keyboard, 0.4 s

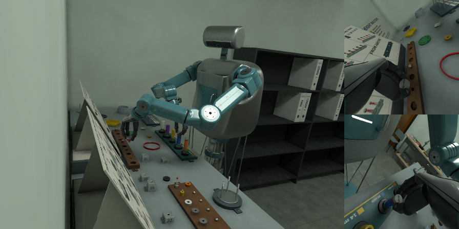R 81 407 1164, 0 100 0, 62 0 -79, 23, tips 14 26 125, 25 64 126, 6 64 125. L -168 423 1066, 0 100 0, 79 0 -61, 23, tips 15 -27 124, 24 -64 126, 6 -64 125. Base. Camera 514, 3 26 96, 100 -10 0

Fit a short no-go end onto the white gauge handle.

R> a14 r34 w31 e1 z23 thumb 1 -10 0 index -1 14 0 middle 0 12 1 L> d68 r39 w10 e9 x15 thumb 0 -2 -1 index 0 2 0 middle 0 1 0
